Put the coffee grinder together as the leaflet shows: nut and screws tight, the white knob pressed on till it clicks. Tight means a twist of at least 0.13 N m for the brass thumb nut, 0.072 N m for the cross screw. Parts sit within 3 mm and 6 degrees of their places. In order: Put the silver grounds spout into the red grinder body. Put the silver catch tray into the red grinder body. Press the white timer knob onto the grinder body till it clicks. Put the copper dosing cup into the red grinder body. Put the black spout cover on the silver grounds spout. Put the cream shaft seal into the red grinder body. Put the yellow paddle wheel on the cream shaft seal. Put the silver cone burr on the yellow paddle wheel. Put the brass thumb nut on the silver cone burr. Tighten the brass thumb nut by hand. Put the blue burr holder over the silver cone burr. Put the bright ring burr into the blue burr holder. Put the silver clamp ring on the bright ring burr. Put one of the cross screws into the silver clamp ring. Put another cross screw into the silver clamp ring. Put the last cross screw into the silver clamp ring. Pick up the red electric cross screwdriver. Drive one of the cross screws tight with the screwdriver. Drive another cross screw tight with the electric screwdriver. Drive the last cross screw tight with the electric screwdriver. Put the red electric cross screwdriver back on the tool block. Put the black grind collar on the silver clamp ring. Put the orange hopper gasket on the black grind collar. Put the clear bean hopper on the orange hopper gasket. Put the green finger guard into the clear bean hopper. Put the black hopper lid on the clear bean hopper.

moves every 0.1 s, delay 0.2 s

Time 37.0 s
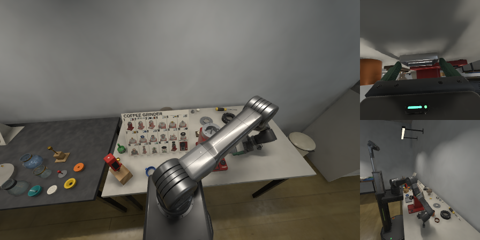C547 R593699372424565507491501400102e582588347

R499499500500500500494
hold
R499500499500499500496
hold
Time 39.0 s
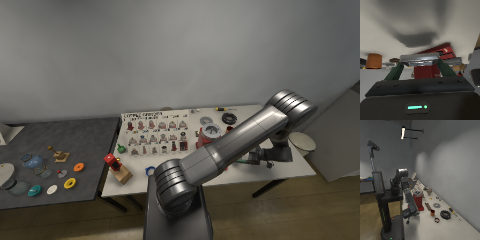C547 R591685349435564541447501415089e585564322

R485499481500517500500
R479499486500516500500
R474499489499516500500
R472500490499516500500
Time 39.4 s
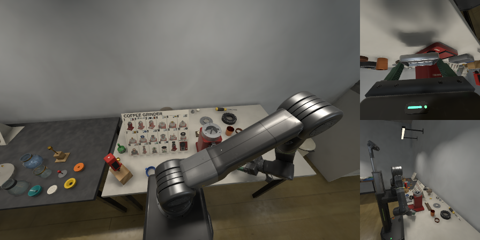C547 R585685340448564557427501432089e585558311

R472501490500516500500
R472501490501517500500
R472501491500517500500
R471500493500516501500
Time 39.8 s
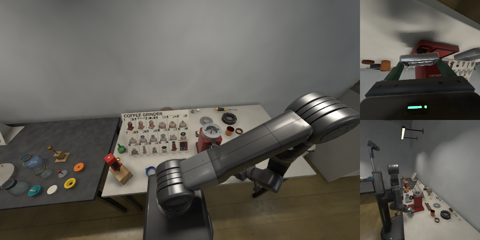C547 R573686336465564568412501453089e584554303

R470501496500516501500
R467503501500516500500
R464505507501516500500
R469507510501513500500
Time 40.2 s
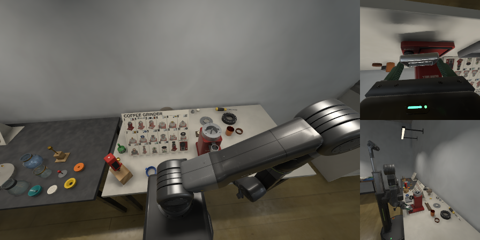C547 R562686334480564574403500474089e586554298

R478508511500509500500
R488509512
R494508511500501500500
R498504507
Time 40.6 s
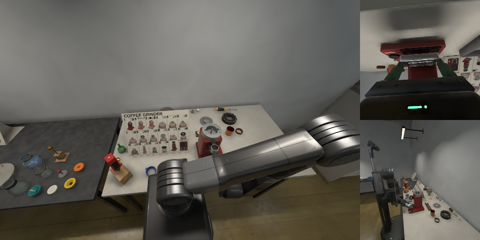C547 R550690338493565576400500491089e592564295

R499501502
hold
hold
hold
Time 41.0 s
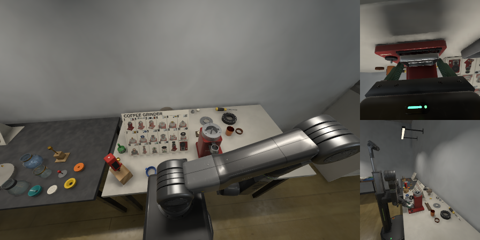C547 R550692341494565576400500491089e593568298

hold
R499500501
hold
hold
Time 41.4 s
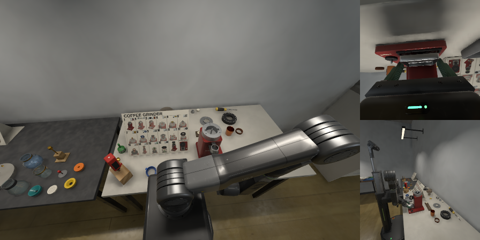C547 R550692341494565576400500491089e593568298

R500499501
hold
hold
R499501500
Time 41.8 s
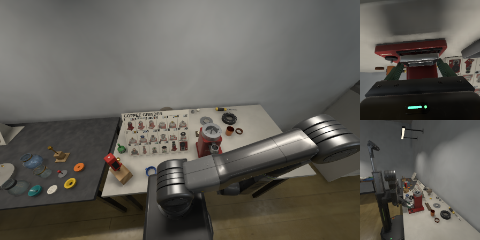C547 R550692341494565576400500491089e593568299

R499501501
R499502502
R499502502
R499502501
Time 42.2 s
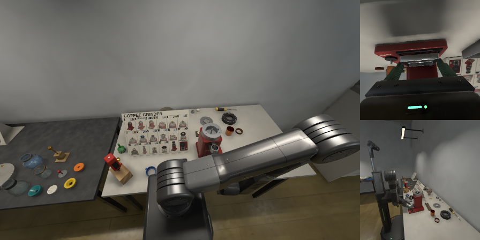C547 R550692341494565576400500491089e593569299

R499503500
hold
R499503501
R499503501
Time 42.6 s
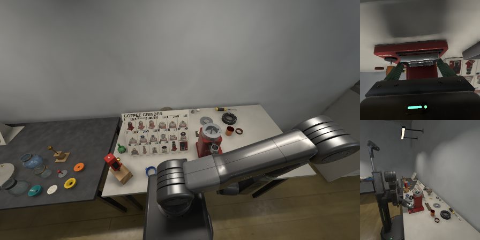C547 R550693342494564576400501491090e594570299

hold
hold
R499501500
R498500500
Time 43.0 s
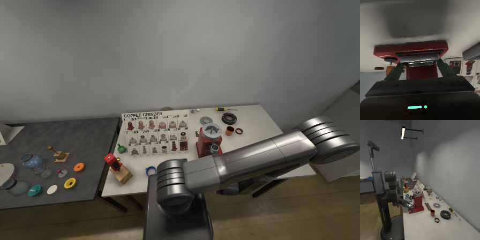C547 R550693342494564576400501491089e594570299

hold
hold
R498500500
R498501500
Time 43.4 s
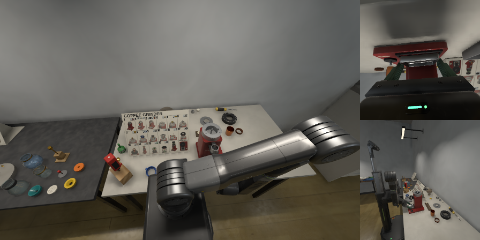C547 R550693342494564576400500491089e594570299

hold
R499501500
hold
hold
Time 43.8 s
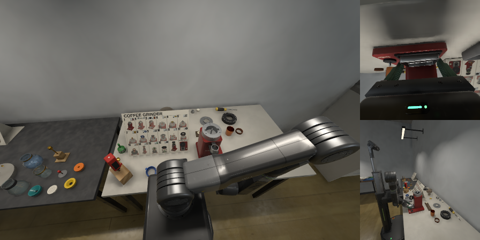C547 R549694342494565576400500491089e594571299

hold
R500501500500500500514
R500501500500500500513
hold
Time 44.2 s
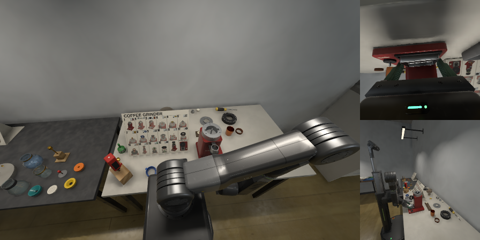C547 R549694342493564576400500491089e594571299

hold
hold
hold
hold
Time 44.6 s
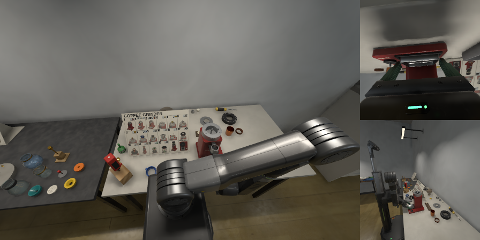C547 R549694341493564576400500491102e594571299

hold
hold
hold
hold
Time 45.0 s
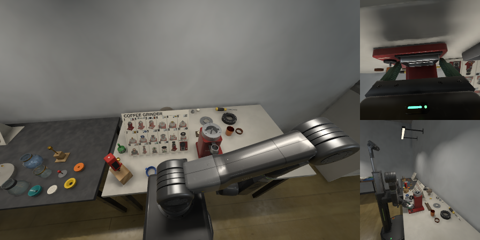C547 R549694341493564576400500491102e594571299

hold
R501490493
R505479486500500500494
R517474485497498499500
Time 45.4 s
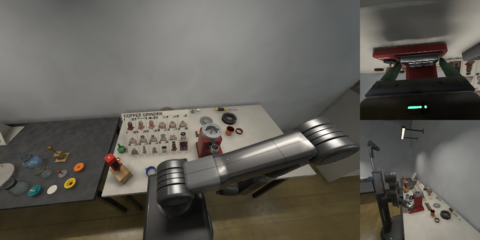C547 R550692340493564576400500491102e593569297

R530475489493495499500
R538479496490492499500
R542482501489491499500
R544483503488491499500
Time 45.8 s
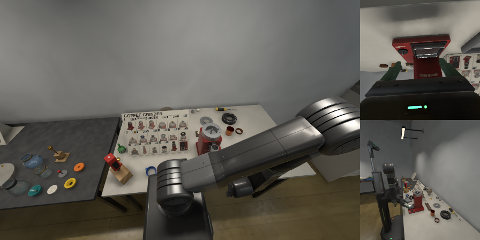C547 R562682335489571570401500484102e580547299

R544484503488492498500
R543484504488492498494
R542484505488491498500
R534486509490488496494
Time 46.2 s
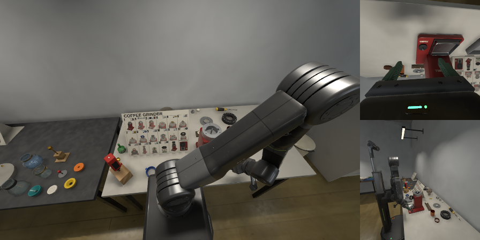C547 R581675336482582555404498472090e568535307

R524489514494486494500
R515492517496485493494
R509492519498485492500
R507492520499484492494
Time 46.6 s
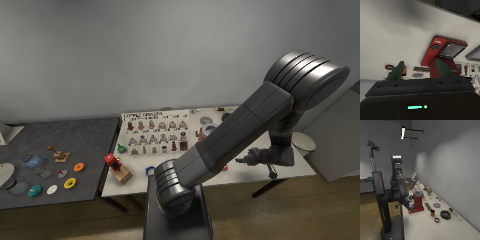C547 R593670341479588542412501453078e563534314

R507492519498484492500
R506492518498484492494
R506492519499485492500
R506492519499485492494
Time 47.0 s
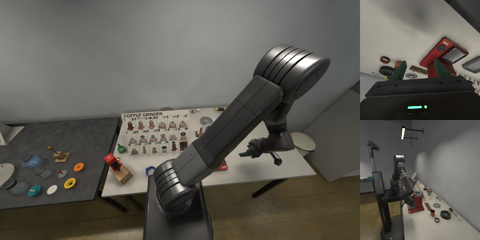C547 R596666349480592534426509433066e559532320

R506491519498484492500
R506491519498484493500
R507491519499484493500
R507492518499485492500
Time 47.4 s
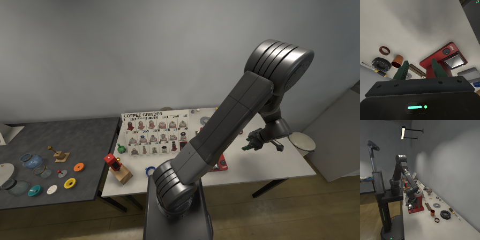C547 R599663357483595528443514419060e556532324

R507492519498485492500
R506492519498484492500
R505493520499484493494
R501495522500484493500
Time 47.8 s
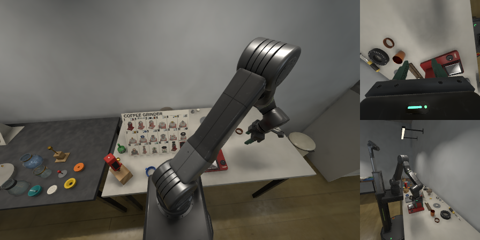C547 R603659365488597522466517407060e553532329

R495498524500484493500
R489501527500484494494
R486503529500484494500
R485503529501483494496
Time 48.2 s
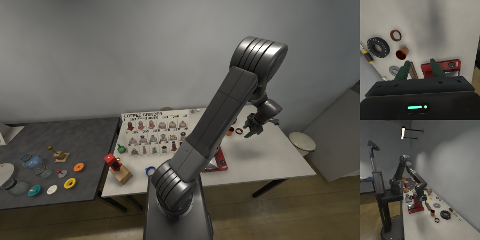C547 R602658376493598519492518402049e550533334

R484501528501483495500
R484501529501484495500
R484501530501484494500
R484501530501484494500
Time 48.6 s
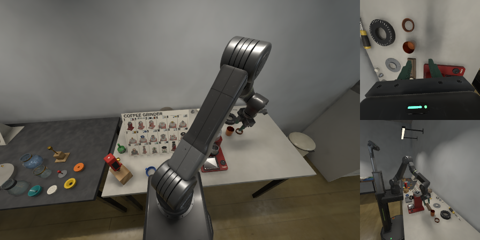C547 R595660391497598518522518404045e544535343

R485501530501483494500
R485502530501483495500
R484502529500484495500
R484502529501484494500
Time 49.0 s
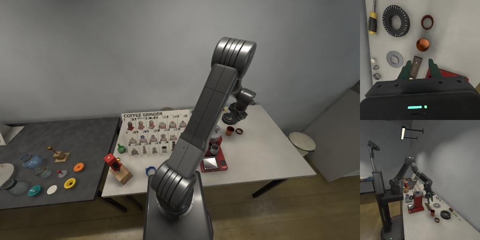C547 R589661404501598518548516413045e539537350

R483501529501484494500
R483502529501483495500
R482504530501484495496
R479508531501486495500
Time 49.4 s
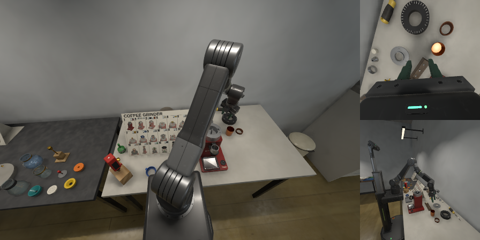C547 R583662416504598519566512426045e535539355

R474513534501488496500
R472517535501490497500
R472519534501491498500
R471518534501491498500
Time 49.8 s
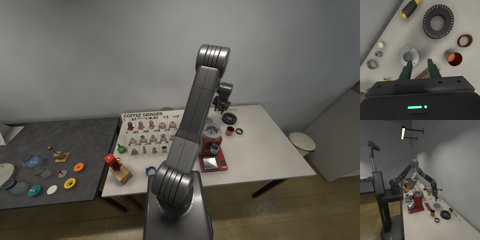C547 R573667431506598521581507442041e529545363

R471518534501490497500
R471518535501490497500
R472519535501491498500
R472519535501491498500
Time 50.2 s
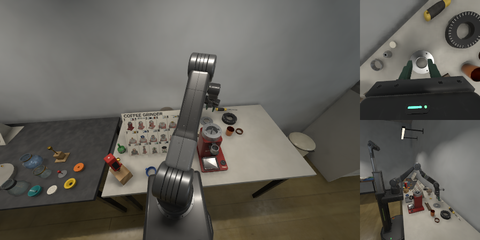C547 R559677449507597523590504456041e521557376

R473518533501491498500
R476515528501492498500
R481512522501493498500
R485509517501495498500
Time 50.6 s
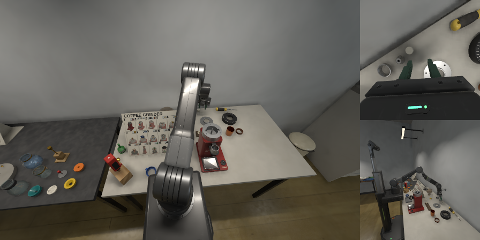C547 R548685463507597524595501468041e515569383

R489507512501497499500
R494503506
hold
hold
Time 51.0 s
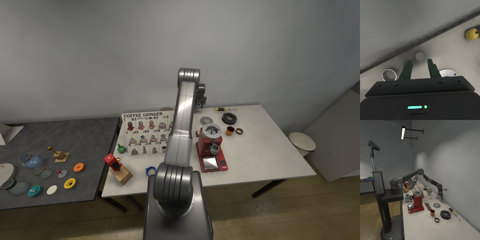C547 R543688469507597525596500473041e512575386

hold
hold
hold
hold
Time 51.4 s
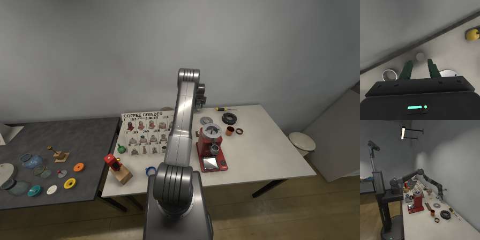C547 R543688469507596525596500473041e512575386

R500498498
hold
hold
hold
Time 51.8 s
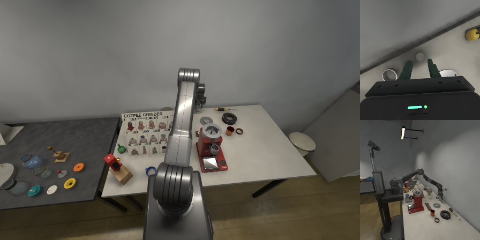C547 R543688469507596525596500473041e512574386

R500503500500500500496
R501508501
R501512502
R501513503
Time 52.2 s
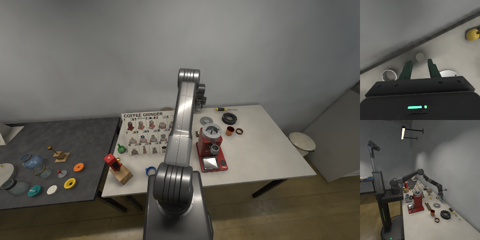C547 R544690470507597525596500473039e512576387

R501514503
R501514503
R501513503
R500510501
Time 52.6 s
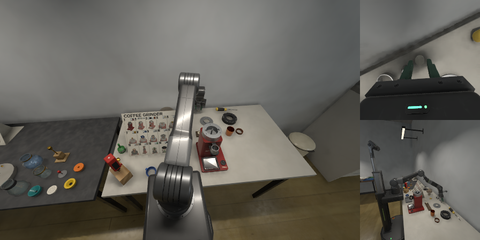C547 R544696471507597525596500473037e512581388

R500507501
R500504500
R500502499
R499500499
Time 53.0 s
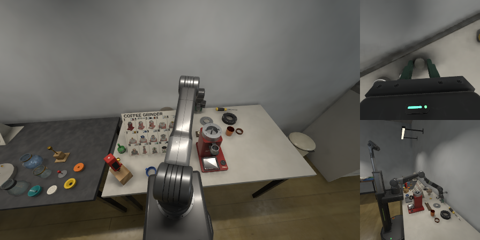C547 R545700472507597525596500473037e513586390

hold
hold
R500499499500500500487
hold
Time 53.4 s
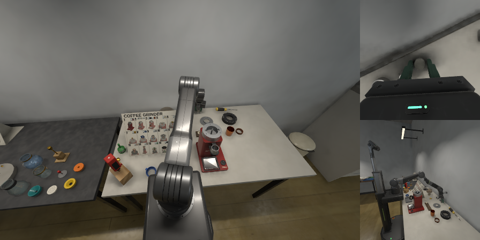C547 R545701472507597525596500473037e513586390

hold
hold
hold
hold
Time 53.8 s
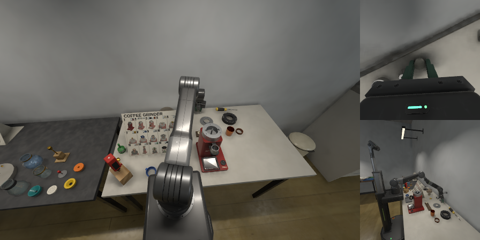C547 R545701472507597525596500473027e513586390

hold
R499499499500500500495
hold
hold
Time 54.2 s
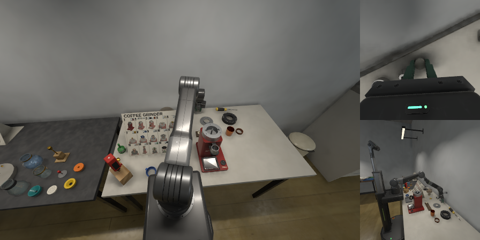C547 R545701472507597525596500473027e513586390

R500487497
R500474494
R501462491
R502458487500499500500
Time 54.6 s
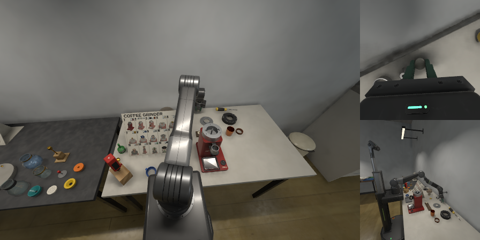C547 R545695471507596525596500473026e513581388

R510463479500495500500
R518472471500491500500
R525480465500489500500
R528486463499488500500
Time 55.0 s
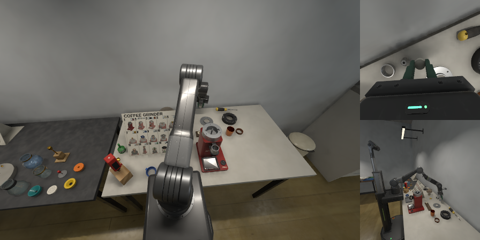C547 R549680463505596526598500480026e516565381

R529489463499487500500
R528490464500487500500
R528489464500487500500
R527488463500487500500
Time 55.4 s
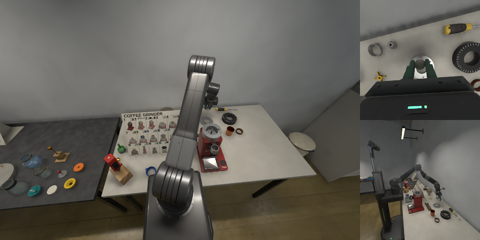C547 R562675447500596527600500500026e525555373

R527488462500488500500
R528489463499488499500
R528490464499487499500
R526492463500487500500
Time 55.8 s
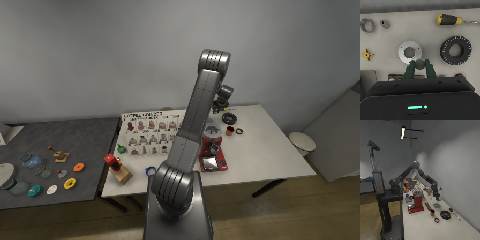C547 R574670431495596526598500519026e534548364

R521494460500487500500
R515497457499486500500
R510500455500486500500
R507503453500486500500
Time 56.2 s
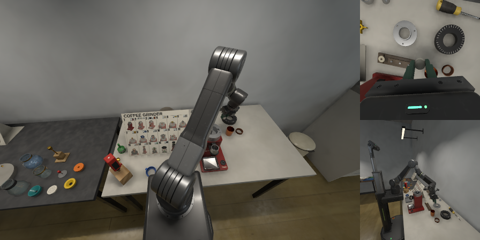C547 R584668413490596524592500539026e542544355

R506504452500486500500
R506504451499486500500
R506505451499487500500
R505505452500487499500
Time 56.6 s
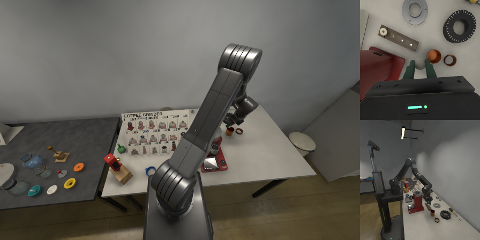C547 R587670392485596522582500558026e547540347

R506505453500486499500
R506504453499486500500
R504505453499486500500
R499508454500487500500
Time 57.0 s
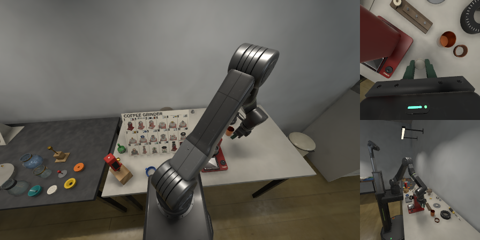C547 R590672372481596518568500573026e553538339

R487512459500492500500
R474516464
R467517469
R466517472
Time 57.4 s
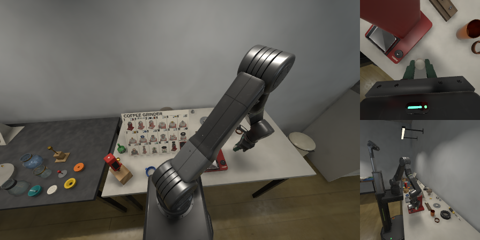C547 R584678354479596516558500581026e557537333

R471517478
R478517485
R487516493
R493514498
